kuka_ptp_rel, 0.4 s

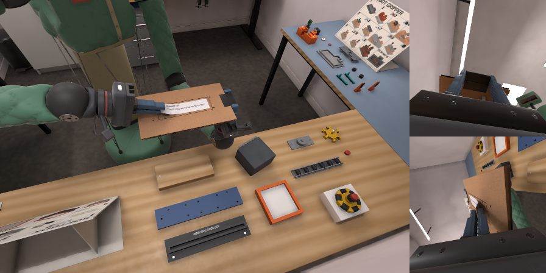R joints 84 56 -89 120 -80 19 73, 737 -65 385, 34 87 -35, -12 -33 -94, 4. L joints 24 -2 -10 84 3 72 101, 812 133 358, 1 0 100, -93 36 1, 51. Torso joints 769. Camera 1112 -220 823, -43 37 -83, 61 79 4

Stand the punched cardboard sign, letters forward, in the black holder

R: PTP_REL {A1 -0.63, A2 1.04, A3 0.67, A4 0.46, A5 1.26, A6 0.38, A7 -1.57}
R: GRIP(7.0)
L: GRIP(40.9)
